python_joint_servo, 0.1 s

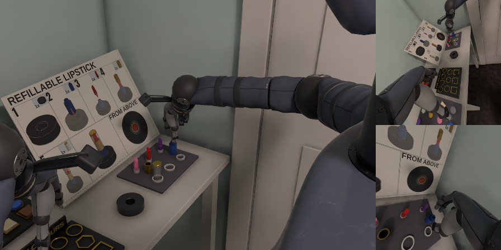R joints 66 47 -74 64 -139 60 -116, 691 -444 74, 4 -3 -100, 80 -59 5, 32, tips 15 24 124, 24 70 126, 7 70 125, -10 40 66, -21 39 60. L joints 46 23 -32 122 50 -103 17, 473 75 231, 0 0 -100, -74 67 0, 96, tips 15 12 123, 21 -106 124, 4 -106 125, -13 -107 122, -28 -104 102. Torso joints 705. Base. Camera 16 292 662, 56 -67 -49, -77 -64 0
right.servo_j([1.158, 0.822, -1.292, 1.117, -2.428, 1.044, -2.019])
right.gripper.move(0.032)
right.move_thumb(0.015, 0.024, 0.124)
right.move_index(0.024, 0.070, 0.126)
right.move_middle(0.007, 0.070, 0.125)
right.move_ring(-0.010, 0.040, 0.066)
right.move_little(-0.021, 0.039, 0.060)
left.servo_j([0.801, 0.406, -0.550, 2.138, 0.871, -1.795, 0.289])
left.gripper.move(0.096)
left.move_thumb(0.015, 0.012, 0.123)
left.move_index(0.021, -0.106, 0.124)
left.move_middle(0.004, -0.106, 0.125)
left.move_ring(-0.013, -0.107, 0.122)
left.move_little(-0.028, -0.104, 0.102)
torso.move(0.705)
base.move(0.000, 0.000, 0.000)

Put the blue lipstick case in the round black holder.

right.servo_j([1.135, 0.809, -1.301, 1.097, -2.452, 1.012, -1.996])
right.move_thumb(0.015, 0.023, 0.124)
right.move_ring(-0.011, 0.040, 0.066)
right.move_little(-0.021, 0.039, 0.059)
